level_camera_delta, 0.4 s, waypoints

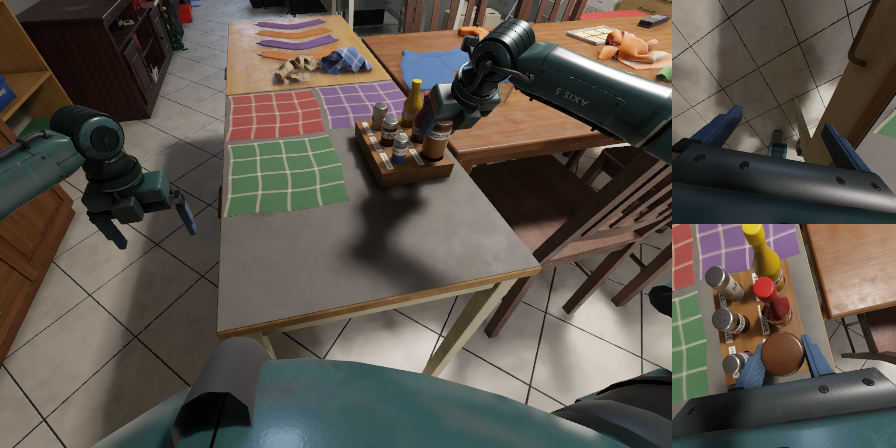R 207 336 562, -11 87 49, 98 0 21, 47. L -328 430 362, 0 100 0, 96 0 27, 110. Base. Head -16 48. Camera 1185, 0 74 67, 100 0 0

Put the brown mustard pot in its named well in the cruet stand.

R498506500500500500494 L500500500 B500500500
